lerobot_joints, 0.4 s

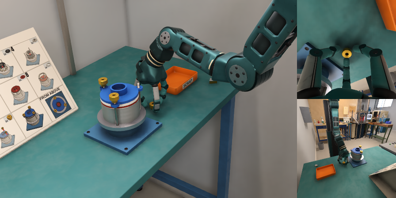R joints 12 20 80 22 -66 145, 551 -65 879, 1 0 -100, -94 -34 0, 38, tips 0 -27 152, 24 14 152, -23 13 152. Torso joints 772. Base. Camera -68 735 1494, 54 -67 -51, -80 -59 -6
{"j1.pos": 12.3, "j2.pos": 19.9, "j3.pos": 80.4, "j4.pos": 22.0, "j5.pos": -66.2, "j6.pos": 144.7, "grip.pos": 26, "thumb_x.pos": 0.0, "thumb_y.pos": -27.2, "thumb_z.pos": 151.8, "index_x.pos": 24.4, "index_y.pos": 14.1, "index_z.pos": 152.0, "middle_x.pos": -23.3, "middle_y.pos": 13.4, "middle_z.pos": 152.2, "t1.pos": 772.3, "forward.pos": 0.0, "left.pos": 0.0, "turn_left.pos": 0.0}

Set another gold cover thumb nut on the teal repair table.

{"j1.pos": 12.8, "j2.pos": 21.8, "j3.pos": 92.1, "j4.pos": 22.2, "j5.pos": -80.0, "j6.pos": 147.0, "grip.pos": 26, "thumb_x.pos": 0.0, "thumb_y.pos": -27.4, "thumb_z.pos": 151.8, "index_x.pos": 24.6, "index_y.pos": 14.3, "index_z.pos": 152.0, "middle_x.pos": -22.9, "middle_y.pos": 13.0, "middle_z.pos": 152.2, "t1.pos": 772.4, "forward.pos": -0.2, "left.pos": 0.0, "turn_left.pos": 0.0}
